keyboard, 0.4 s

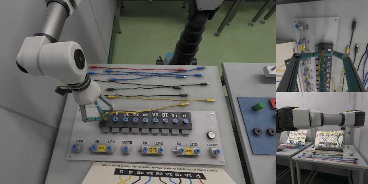R -147 562 168, 9 98 -16, 52 9 85, 15, tips 0 -14 199, 12 7 199, -12 7 200. Base. Camera 654, -1 90 43, 100 1 0

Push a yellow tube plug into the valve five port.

> d2 r2 s1 i6 j3
